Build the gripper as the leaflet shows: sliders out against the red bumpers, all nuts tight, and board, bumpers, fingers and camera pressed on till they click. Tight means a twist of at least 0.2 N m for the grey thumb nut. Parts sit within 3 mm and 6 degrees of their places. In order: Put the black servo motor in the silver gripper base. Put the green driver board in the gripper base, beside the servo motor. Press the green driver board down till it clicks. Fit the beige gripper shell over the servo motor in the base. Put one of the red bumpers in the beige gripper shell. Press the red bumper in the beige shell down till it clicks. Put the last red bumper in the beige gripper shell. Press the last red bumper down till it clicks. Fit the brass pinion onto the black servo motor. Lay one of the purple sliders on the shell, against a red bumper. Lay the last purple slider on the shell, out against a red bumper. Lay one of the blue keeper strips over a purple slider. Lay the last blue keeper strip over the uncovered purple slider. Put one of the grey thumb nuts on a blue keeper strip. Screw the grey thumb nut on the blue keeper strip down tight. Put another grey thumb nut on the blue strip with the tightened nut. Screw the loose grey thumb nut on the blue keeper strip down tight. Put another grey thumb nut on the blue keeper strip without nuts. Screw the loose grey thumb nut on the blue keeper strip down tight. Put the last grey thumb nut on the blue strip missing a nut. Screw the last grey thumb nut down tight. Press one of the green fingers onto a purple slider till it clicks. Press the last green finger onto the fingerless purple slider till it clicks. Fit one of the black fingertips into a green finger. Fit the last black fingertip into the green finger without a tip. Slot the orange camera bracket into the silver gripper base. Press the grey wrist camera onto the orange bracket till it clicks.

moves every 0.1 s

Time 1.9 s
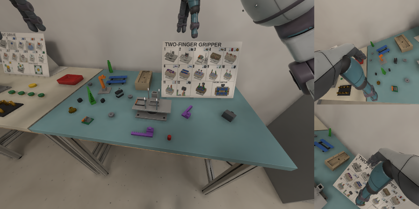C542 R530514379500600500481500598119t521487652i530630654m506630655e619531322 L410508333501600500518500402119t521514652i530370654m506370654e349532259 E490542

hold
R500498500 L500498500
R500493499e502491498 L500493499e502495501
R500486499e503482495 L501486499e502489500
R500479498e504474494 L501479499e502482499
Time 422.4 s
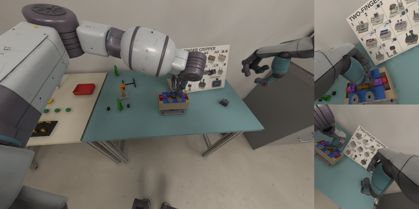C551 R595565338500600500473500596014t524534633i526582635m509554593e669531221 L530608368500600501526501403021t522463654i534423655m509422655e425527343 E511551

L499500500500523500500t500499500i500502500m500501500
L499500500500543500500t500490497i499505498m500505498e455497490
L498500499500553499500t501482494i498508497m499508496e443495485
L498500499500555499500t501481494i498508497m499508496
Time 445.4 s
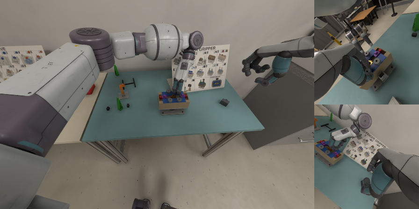C551 R595565337500600500473500596014t524534633i526582635m509554593e669531221 L530608368502600497529502596013t530459652i534423655m508428653e445541345 E511551

Lt487478492i498517495m501506497
hold
Lt494481493i498515495m500505497
Lt494491497i498506498m500503499e502493500
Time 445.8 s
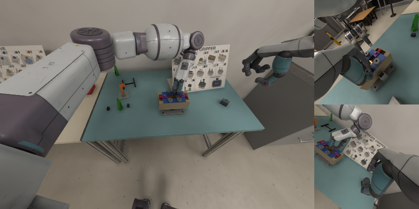C551 R595565337500600500473500596014t524534633i526582635m509554593e669531221 L531608368501600497529502596013t530459652i535423655m508427653e446540345 E511551

Lt501500500i499499500m500501500
Lt500501500m500499500e502488500
L499501500500500501500i500499500
L499500500500499500500t498501500m500498500e500491500
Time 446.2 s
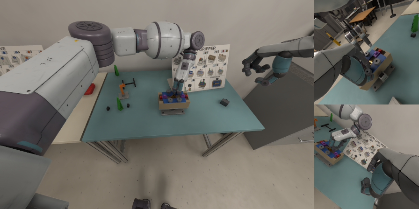C551 R595565337500600500473500596014t524534633i526582635m509554593e669531221 L531608368500600497529502596017t532461652i534421655m507427653e447537345 E511551

L498501500500498500500t498501500i500498500m500497501
L498499500500484500500t498503500i500496500m500495501
L499500500500464500500m501495500e469504499
L499499500500448499500t499502500i500498500m501497500
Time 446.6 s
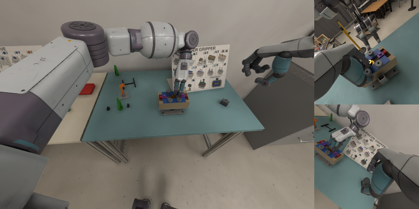C551 R595565338500600500473500596014t524534633i526582635m509554593e669531221 L531608368500600498497502600024t530464653i534417655m508422654e442537345 E511551

L498498500500442499500m500500499
L497498499499440499500t497500500i500501499m500498500
L499497500499440498500t495500501e433497487
L499499499500443498500t494501501m501497501
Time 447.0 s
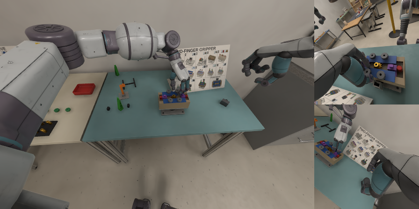C551 R595565338500600500473500596014t524534633i526582635m509554593e670531221 L530607369500600499425501566025t526465653i534418654m508420653e418537342 E511551

L500500499500448498500t495501500e449482485
L500500499500457497500t497501500
L500499499500474497500
Lt499500500m500499500
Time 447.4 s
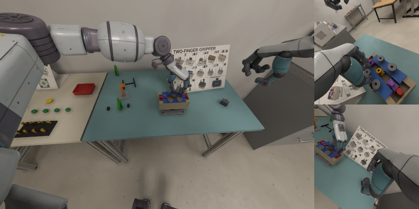C551 R595565338500600501473500596014t524534633i526582635m509554593e670531221 L530607368502600499403502522027t522466653i534418654m509419654e403530337 E511551

Lt499500500
hold
Li500499500
Lt500496500i500503500m500504500
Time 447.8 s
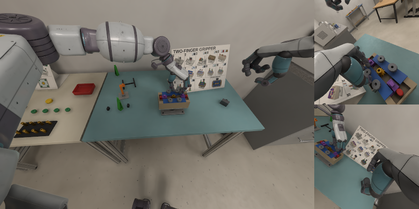C551 R595565337500600500473500596014t524534633i526582635m509554593e669531221 L530607368503600499403503522027t522466653i534418654m509418654e402531337 E511551

Lt500495500
L500500500500501500500i500504500m500504500
L501500500500502500500t500501500i500504500m500504500e503498501
L501501500500514500500i500504500m500499500e510507504
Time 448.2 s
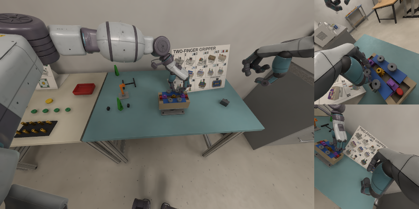C551 R595565337500600500473500596014t524534633i526582635m509554593e670531221 L530607368503600499403503525021t522464654i534423654m509423654e403531337 E511551

L501501501500531500500i500504500m500499500
L501502501500545500500i500504500e538523513
L501501501500554501500t500496499i499501500m500502500
L501500501500558501500t501486496i498505498m500507498e563509515
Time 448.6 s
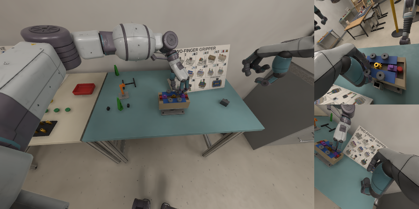C551 R595565337501600500473500596014t524534633i526582635m509554593e670531221 L530607368504600499437503578020t522464653i534424655m509422654e415538341 E511551

L502501501500560501500t502476493i498510496m500511496
L502500501500560502500t502474491i498513495m499511495e566497508
L502501500501560503500t499476492i498515495
L501500499501551503500t494477492e550491502
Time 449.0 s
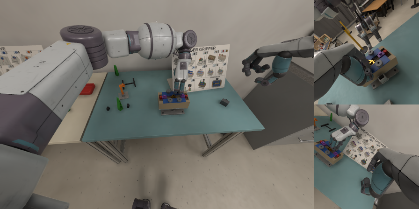C551 R595565337500600500473500596014t524534633i526582635m509554593e669531221 L531608368503600498514502599014t530460652i534422655m507428652e439539345 E511551

L500500499500530502500t491478492m501506497
L498500500500511502500t490477492i497517494m501503499
hold
L498500500t488477492
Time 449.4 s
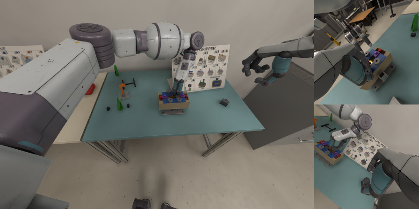C551 R595565338500600500473500596014t524534633i526582635m509554593e669531221 L531608368501600497530502595014t531460653i534422655m507429652e447538345 E511551

Lt491481494i498514496
Lt495492498i499506499m500501500
Lt500501500i500499500m500500499
L498501500501500500500m500499500
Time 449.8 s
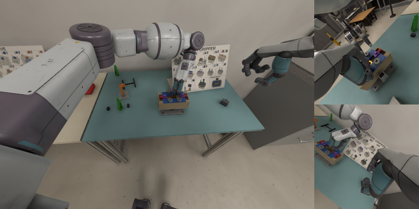C551 R595565338500600500473500596014t524534633i526582635m509554593e669531221 L531608368501600497530502595016t531461653i534421655m507429652e447538345 E511551

L498501500501499500500t500501500
Li500499500m500498501
L499500501500498501500t499502500i500498500m500497501
L499500501500482501500t499503500i500497500m500495501e487501500
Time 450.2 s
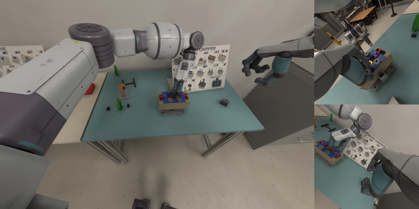C551 R595565338500600500473500596014t524534633i526582635m509554593e669531221 L531608368501600498527502596019t531463653i534420655m507427652e446538345 E511551

L499500500500461500500m500495500
L497499500500447499500m500498500e448504497
L497498500499442499500t495500500m501497501e438500493
L497497501499440499500t495500500m501497501
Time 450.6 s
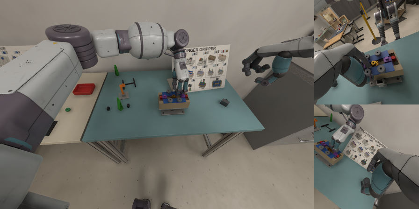C551 R595565338500600501473500596014t524534633i526582635m509554593e670531221 L531607368501600498456502590024t529465653i534418655m508422653e430538344 E511551

L498499500500440498500t494501500m501496501e433495487
L499499500500443498500t495501501m501497501e437487484
L499500499500448498500
L500501499500458497500t497501500e463480487
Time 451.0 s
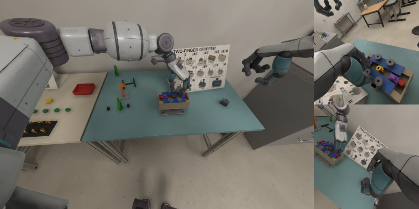C551 R595565337500600501473500596014t524534633i526582635m509554593e670531221 L530607369501600499406501535027t523466654i534418655m509419654e408533339 E511551

L500500499500476497500
hold
Li500501500
hold
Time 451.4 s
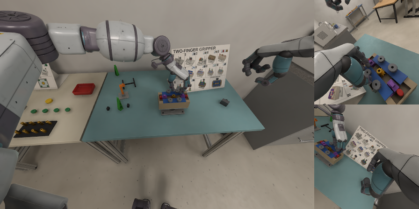C551 R595565337500600500473500596014t524534633i526582635m509554593e669531221 L530607368503600499403503523027t522466653i534418655m509419654e403529337 E511551

Lt500499500i500503499m500501500
Lt500495500i500506499m500504500
Li500506500m500505500
L500501500500501500500t500495500m500505500
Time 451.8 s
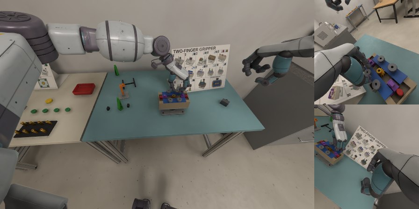C551 R595564337500600500473500596014t524534633i526582635m509554593e670531221 L530607368503600499403503523021t522464654i534423655m509422655e403530337 E511551

L500501500500502500500t500501500m500505500
L500501500500516500500t500492498i499504499m500503499
L500501500500533501500t501482495i498508497m500507497e527520510
L501502501500546501500t502473491i498513495m499511494
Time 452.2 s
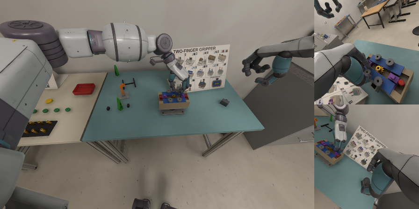C551 R595565338500600500473500596014t524534633i526582635m509554593e670531221 L530607369503600499414503550017t523461653i534424655m509425654e407535338 E511551

L502501501500554501500t502474491i498513495e554515515
L502502500500558501500t499475491i498515495m500511495e564509515
L502501499500560501500t495476492e567502512
L501501499500561502500t490477492i497517495m501508497
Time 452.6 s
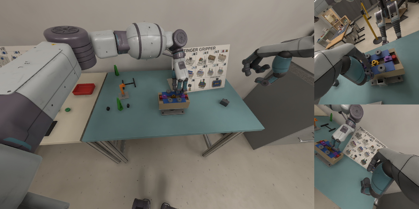C551 R595565338500600500473500596014t524534633i526582635m509554593e669531221 L531607369504600498475503597012t533459652i535422655m508430652e428539344 E511551

L499502498500561502500t487477492i497518494m501506498e562496505
L498502499500550502500t486477491m500503498
L498501499500528502500t483478491i496519493m501500499
Lt480479492i496520493m501499500
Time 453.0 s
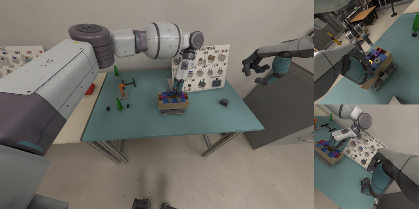C551 R595565337500600500473500596014t524534633i526582635m509554593e669531221 L531608368502600497529502596008t536456651i535421656m507434651e446538345 E511551

hold
L496501500500502501500t478480492m501498500
hold
hold
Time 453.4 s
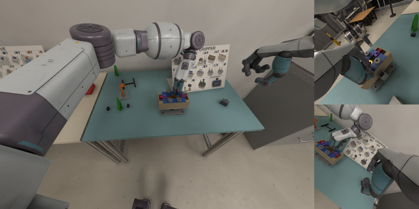C551 R595565337500600500473500596014t524534633i526582635m509554593e669531221 L531608368501600498530502595008t536456652i535421656m507434651e447538345 E511551

Lt486484494i497517494
Lt494494498i499506498m500499500
Lt500501500i500499500
hold
Lt499501500i500499500
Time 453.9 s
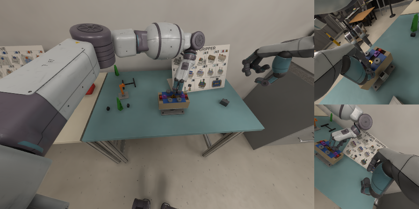C551 R595565337500600500473500596014t524534633i526582635m509554593e669531221 L531608368501600497531502595010t538458651i535419656m507434650e447538345 E511551

L496500500t498501500i500499500m500497501
L496494500t498503500i500497500m500495501
L497487501t493508501i500495499m501486502
L497481501t489510501i499497499m501482503e499486500
L498481500t488506502i499500500m502484503e501480500
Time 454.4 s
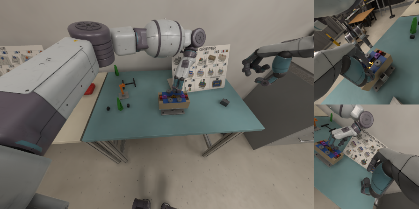C551 R595565337500600500473500596014t524534633i526582635m509554593e670531221 L531604368501600497531503595025t532464652i534415655m507422652e447536345 E511551

L500488500t491502501i499501500m501494502e499484499
Lt494500501i500502500m501500501
hold
L500499501t498500500
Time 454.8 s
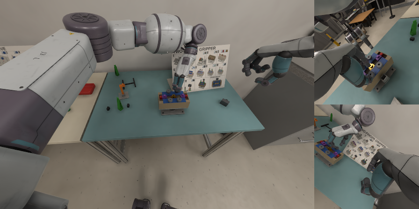C551 R595565337500600500473500596014t524534633i526582635m509554593e669531221 L531600368501600497531502595030t522467654i534417655m509416654e447532345 E511551

Lm500501500
Lt499501500i499498500m500501500
Lt499511502i498486503m499509495
Lt500526502i495470502m498523473
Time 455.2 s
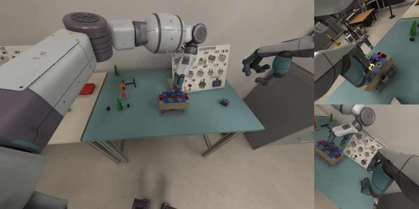C551 R595565337500600500473500596014t524534633i526582635m509554593e670531221 L531600368501600497531502595033t521469654i533414656m509419654e447532345 E511551

Lt500539500i492461499m499526453
Lt501533498i493471497m502519452
Lt500524496i492482495m502507469
Lm500502488
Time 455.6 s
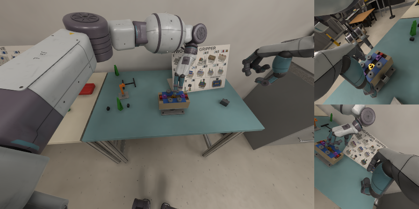C551 R595565337500600500473500596014t524534633i526582635m509554593e670531221 L531600368501600497531502595078t521509653i525375655m509446601e447532345 E511551

Lm500500494
Lm500499495
hold
L498500500500499500500t500499500i500502500
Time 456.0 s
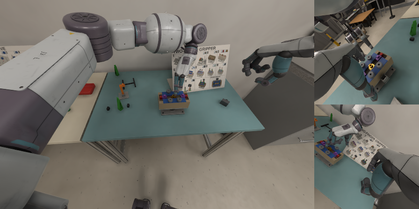C551 R595565337500600500473500596014t524534633i526582635m509554593e669531221 L531600368501600497531502595083t521514652i521376654m509446593e447532345 E511551

L487500498500494500500t500495501i500505500
L473500497500488500500t500492502i500507500
L461500496500484500500t500490501i500506499e450498497
L457499495499482500500t500489500e445497494
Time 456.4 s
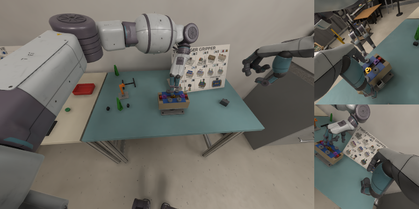C551 R595565337500600500473500596014t524534633i526582635m509554593e669531221 L522600367500600498518502598071t521507653i522386656m509446593e435532344 E511551

L456499495499482500500t500489500i500505499e443498491
L457500494499482499500t500490500i500507500e443501489
L457500495499482499500t500489500i500510500e443501486
L457500495499481500500t500489500i500510500e444502483
